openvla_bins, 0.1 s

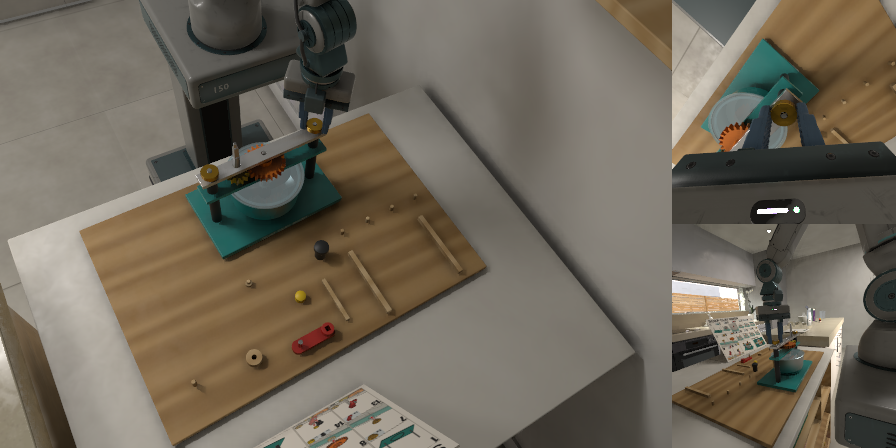R -38 -182 979, -11 49 87, 98 22 0, 29. Base. Camera 954, 11 -49 -87

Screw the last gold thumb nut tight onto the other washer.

128 128 128 126 138 146 0 128 128 128
